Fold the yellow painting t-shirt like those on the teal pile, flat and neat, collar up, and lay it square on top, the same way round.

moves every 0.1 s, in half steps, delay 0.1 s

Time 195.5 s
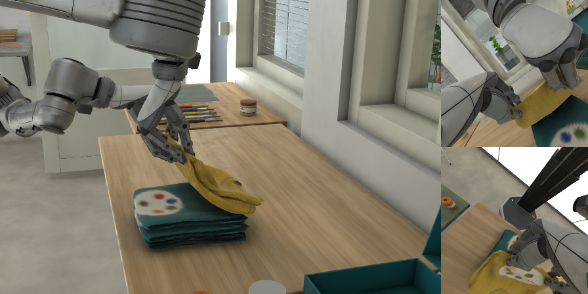C519 R485588491548586514417550477002t516537636i525553635m507556636r489552632e484519410 L475588520550585514418552477002t517461635i527443636m506442637r489448632e370592566

R477524492504500490500t504529489 L479524494502500490500t503473489e486502502
R475524492502500488500t504529489 L477524494502498490500t503473489e482502501
R475524492502500488500t504529489 L477526494504498488500t503473490
R475524492504500488500t504529489 L477526492504500488500t503473490
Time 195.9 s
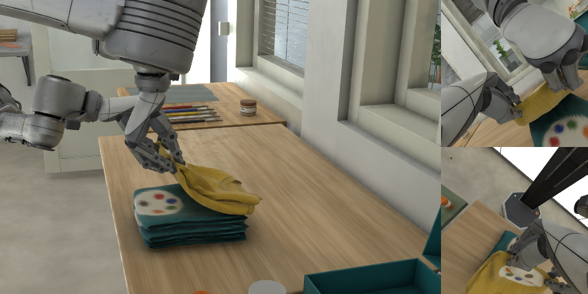C519 R481592490554583515420556478002t516537636i525553635m507556636r489552632e484522409 L471592519555582515421557477002t517461635i527443636m506442637r489448632e365593566

R477526492504500488500t504529489 L479528492502500488500t503473490
R479526492504500488500t504529489 L481530493502500488500t503473490
R481528495504500488500t504529489 L481530495504500488500t503473490
R483528495504500490500t504529489 L482528497504500488500t503473490
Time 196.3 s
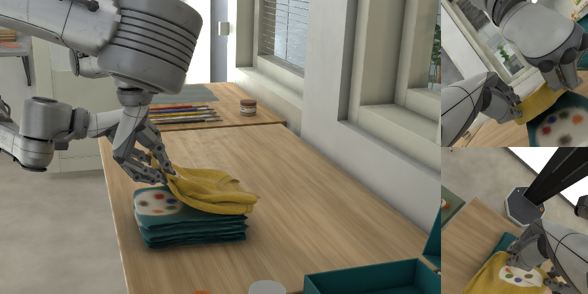C519 R476597488562577518426564480002t516537636i525553635m507556636r489552632e482529407 L467598517563576518427565479002t517461635i527443636m506442638r489448632e356594566

R483528495502500490500t504529489 L485528495502500488500t503473490
R485528495502500490500t504529489 L485528493502500490500t503473490
R487526496504500490500t504529489 L487526496502500490500t503473490
R485528495504500490500t504529489 L486526498501500492500t503473490
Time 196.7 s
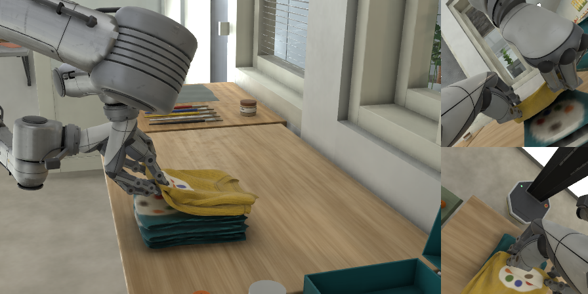C519 R474602488567572519431569481002t516537636i525553635m507556636r489552632e480535407 L464603516569570519433571481002t517461635i527443636m506442638r489448632e352594566

R487524496503500492500t504529489 L486526498503500492500t503473490e499498506
R486522498503500492500t504529489 L488526496503500492500t503473490e501498506
R488520498501500492500t504529489 L490524496501500494500t503473490
R490520496501500494500t504529489 L490522496501500494500t503473490
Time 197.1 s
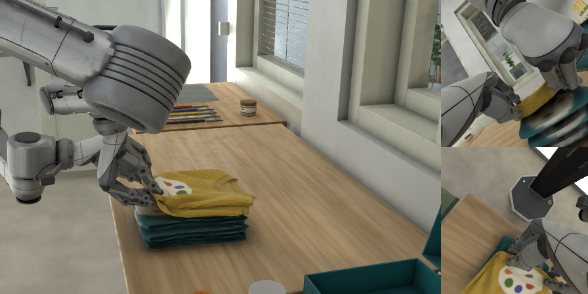C519 R471607487571567520435574482002t516537636i525553635m507556636r489552632e478540407 L462608516572566520436575482002t517461636i527442636m506442638r489448632e351594567

R492518497503500494500t504529489 L492518497501500494500t503473490
R492516497t504529489 L494516497501500496500t503473490i495515494
R496510499500500498500t504529489 L496510497500500498500t503473490
R498504500t504529489 L498506500t503473490
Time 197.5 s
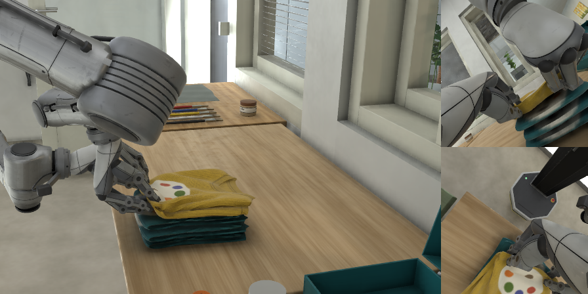C519 R470609487573566521437576483002t516537636i525553635m507556636r489552632e477542407 L461610515574564520439577482002t517460636i526442636m506442638r489448632e351594567

Rt504529489 Lt503473490
Rt504529489 Lt503473490
Rt504529489 Lt503473490
Rt504529489 Lt503473489
Rt504529489 Lt503473489
Rt504529489 Lt503473489
Rt504529489 Lt503473490
R498502500500500498500t504529489 L498504500500500498500t503473490
R496504497t504529489 Lt503473490
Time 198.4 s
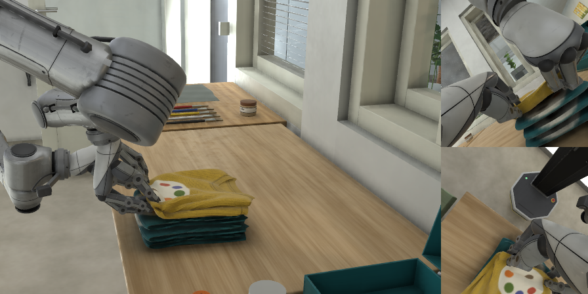C519 R470609487573565521437576483002t516537636i525553635m507556636r489552632e477542407 L460610515574564520439577483002t517460636i525442637m506442638r489448632e351594567

R494504497500502498500t504529489 L496504499500500498500t503473489
R492506497501502496500t504529489 L494504497501502496500t503473489
R490506498501502496500t504529489 L492506497t503473489
R490506498503502496500t504529489 L492506499501502496500t503473490
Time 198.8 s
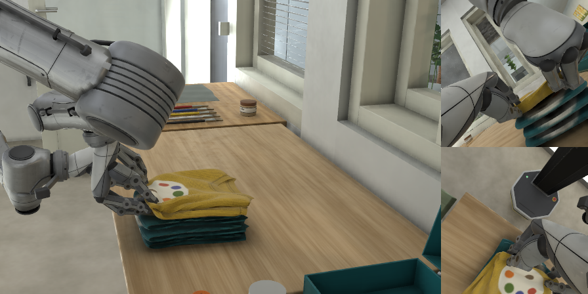C519 R469610486575563520439577484001t516537636i525553635m507556636r489552632e476544407 L460611515576562520440578484002t517460636i525442637m506442638r489448632e350593567

R490506498503502496500t504529489 L492508499501502496500t503473490
R490506498501502496500t504529489 L492508497501502496500t503473490
R490506496501502496500t504529489 L492508497503502496500t503474490
R492506497501502496500t504529489 L494508499t503474490
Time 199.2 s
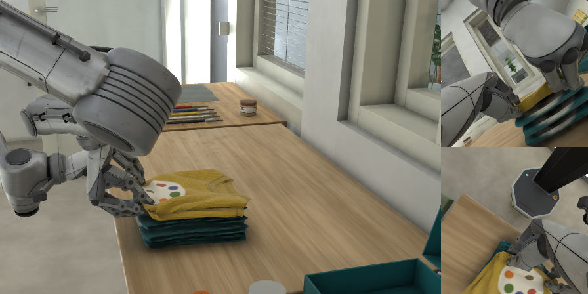C519 R467611486577561520441579486001t516537636i525553635m507556636r489552632e475546408 L458611515578559519442580486002t517460636i525441637m506442638r489448632e350593568

R494506497t504529489 L496508499500500498500t503474490
R494504499500502498500t504529489 L496508499500500498500t503474490
R496504499t504529489 L496506499500500498500t503474490
Rt504529489 Lt503474490
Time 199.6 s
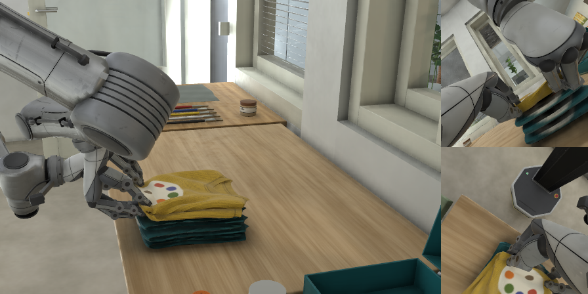C519 R466611485578560519442580486001t516537636i525553635m507556636r489552632e475547408 L458612515579558519444581486002t517460636i525441637m506442638r489448632e350593569

Rt504529489 Lt503474490
Rt504529489 Lt503474490
Rt504529489 Lt503474490
Rt503524491i498492496m500496497r500502500 Lt502479492i498513495m500509495r500498500
Rt501509496i500505500m500506499r500511501 L500504502t500494496i499500498m500498497r500488501
Rt499495498i500516501m500513500r500517501 Lt498509499i499489499m500490498r500483501
Rt499491498i501520500m499514500r500518500 Lt498513499i499485500m500486498r500483499
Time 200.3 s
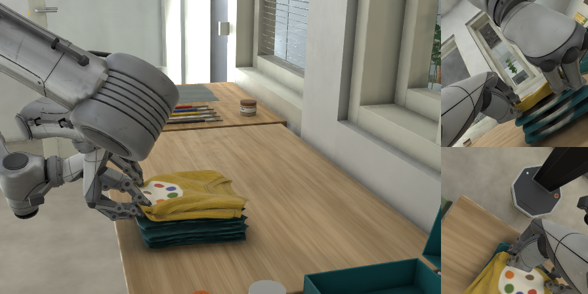C519 R466611485578560519442580486004t516537635i524555636m507560635r489558632e475547408 L457612515579558519444581486004t517460635i526440636m507439637r488441632e350593569

Rt498488499i500519498m499513500 L498502500t498514500i499486499m500487499r500489499
Rt499493500i500512498m500506500r500506499 Lt498515500i500493499m500493499
Rt500498500i500505499 Lt498514501i500499499m500499500
Ri500499501 Lt498514501
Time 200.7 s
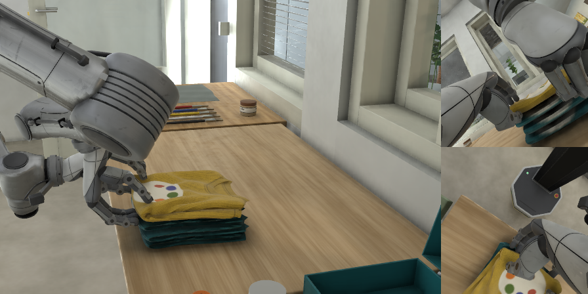C519 R466611485578560519442580486031t515527634i525575634m506574635r489573631e475547408 L457611515579558519444582486025t516467632i525426635m507426635r488427632e350593569

Ri500498501 Lt498514502
Lt497514502
Lt497514503
L498506500t497514503
Lt497514503
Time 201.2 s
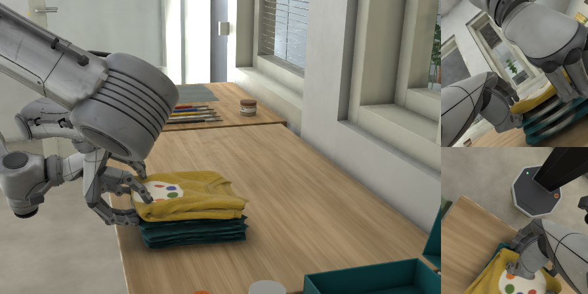C519 R466611485578560519442580486030t515528634i525574635m507574635r489574631e475547408 L457611515579558519444582486027t515470633i525427635m507427635r488427632e350593569

hold
R496500499 L496508499t498514502
R490500498 L490508498
R485502495 L485506495t497514502
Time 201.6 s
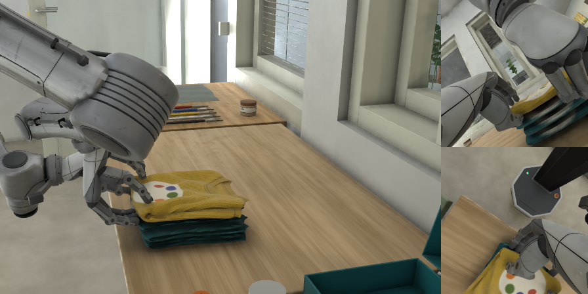C519 R466611485578560519442580487030t515528634i525574635m507574635r489574631e475547408 L457611515579558519444582486028t515471634i525427635m507427635r488427632e349593569

R483502495t500499500 L483506495t498514501
R481500495t500503500i500498500m500499500r500496500 L483506495t498512501
R481498495500500502500t500508499i500495499m500498500r500495500 L483502495500500502500t500502500
R481498495499500504500t501512497i499493498m500497499 L481498495t502491499
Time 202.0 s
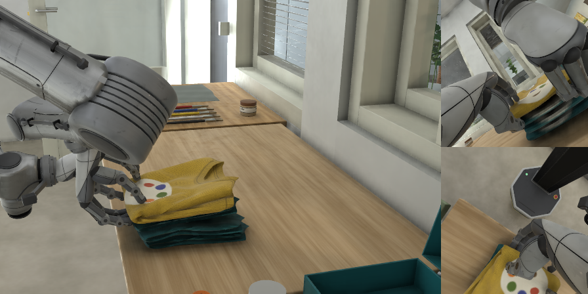C519 R461611484578560519441580486028t515529634i525573635m507573635r489572631e474548408 L453611514579558519443581486041t513484635i525427635m507427635r488427632e346593569

R483496495t500498500i500501500m500501500r500503500 L479498494t502488499
R483496493499502504500t499494501m500501500 L479498494500500502500
R485494493499502506500m500502501 L482496497
R487492494499500506500 L484494497500500502500e492494511
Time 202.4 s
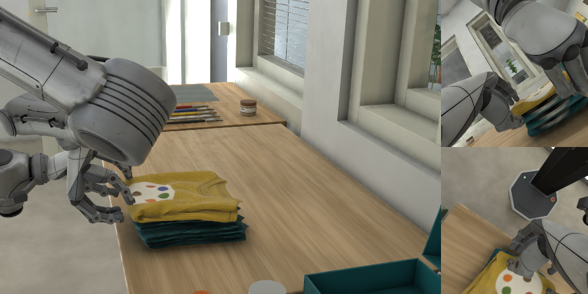C519 R458609483576563519439578486026t515530633i525572635m507573635r489573631e474548407 L449610513578560519442580486030t515473635i525427635m507427635r488427632e343592569

R489492494497500506500 L486492498499500504500
R493490493497504508500 L488488502499504506500
R496482489498508512500 L486484510499506506500
R498474486497510516500 L485478518499510508500
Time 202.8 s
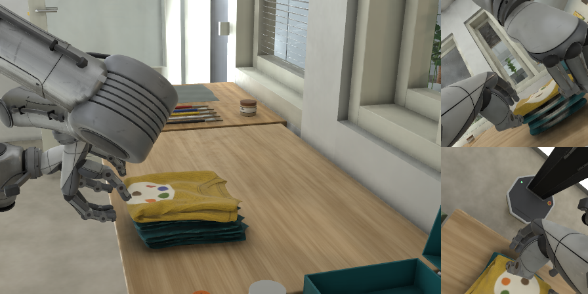C519 R456607481572567517434574486028t515528634i525572635m507573635r489574631e475546406 L446607514576563517439578486029t515472635i525427635m507427635r488427632e341590572

R501470480497514518500 L484472524498514512500
R504470478497518520500 L486470526498518514500
R506470475497520520500 L489470529498520512500
R510472475498522522500 L493472531498520512500
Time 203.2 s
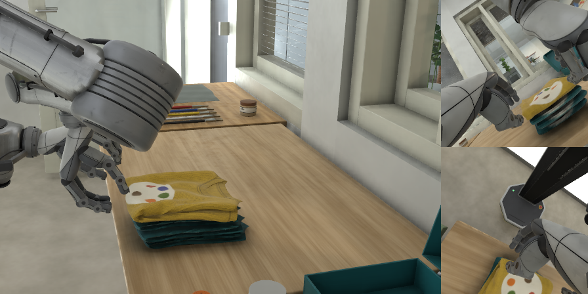C519 R456600476564577508424564492028t515528634i525573635m507573635r489574631e477540400 L443601518571570507431572493029t515472635i525427635m507427635r488427632e337582585

R516474476498522522500 L497474532500520512500
R522476475500524522500 L500476535500520512500e518434578
R527478474500526522500 L504478537500522510500e525424581
R529480474502528525500 L508480540500522510500e525416579
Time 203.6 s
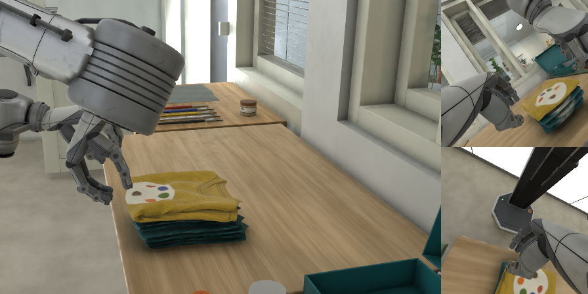C519 R459595471552585499415553504028t515528634i525573635m507573635r489574631e477535394 L443596525565576498424566502029t515472635i525427635m507427635r488427632e338573596

R532480475504528525500 L511482542500522510500
R535482473504528523500 L513482543502524511500
R535482473505528521500 L514482541502524511500
R534484475507528519500 L516482539502522511500
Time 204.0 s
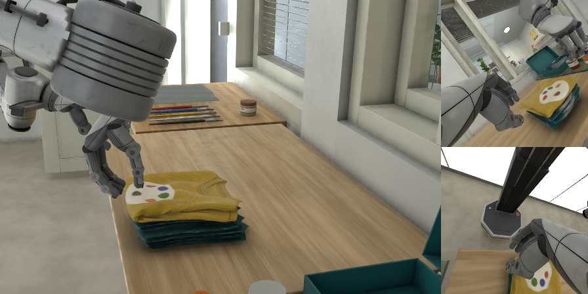C519 R466591465533594491410534525028t515528634i525573635m507573635r489574631e476527380 L445591534556581487421558519029t515472635i525427635m507427635r488427632e342553613

R536486476509528520500 L516484537503520509500
R534488477507524517500 L515486535503520507500
R530490479508522515500 L513488531503518507500
R518496487505516509500 L509492522501512504500
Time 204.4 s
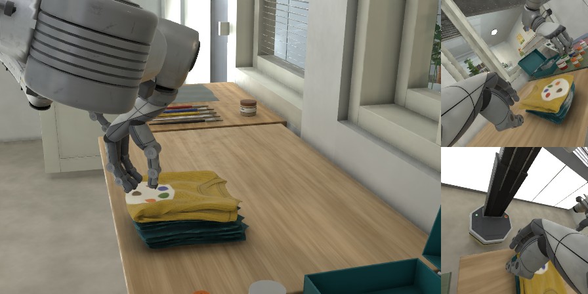C519 R473588459518598492413520544028t515528634i525573635m507573635r489574631e472523372 L448588541548585480421552532029t515472635i525427635m507427635r488427632e345540619

R507502493501506504500
hold
hold
hold
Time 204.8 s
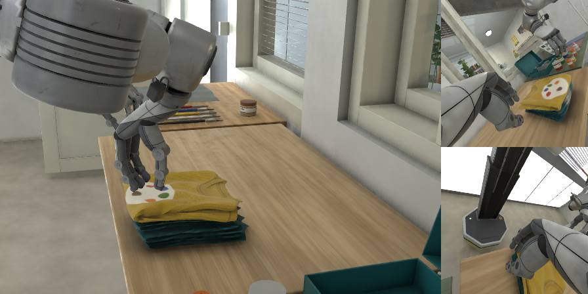C519 R474587458514599492414516549028t515528634i525573635m507573635r489574631e472523371 L449587543546586479421551535029t515472635i525427635m507427635r488427632e345538620

hold
hold
L500504500
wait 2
R493504505499496496500 L493508493500496498500
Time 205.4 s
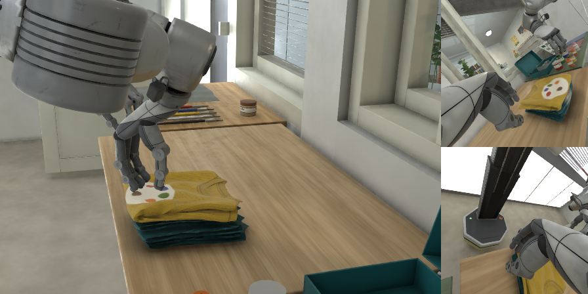C519 R474587458514599492414516549028t515528634i525573635m507573635r489574631e472523371 L449587543546586479421551535029t515472635i525427635m507427635r488427632e345539620

R486508510497490491500 L486516484499490496500
R480512513496484489500 L482520477499486496500e503508496
R477514516494482487500 L480524474499482496500e503516492
R477516518494480485500 L481528470499480494500e499534484
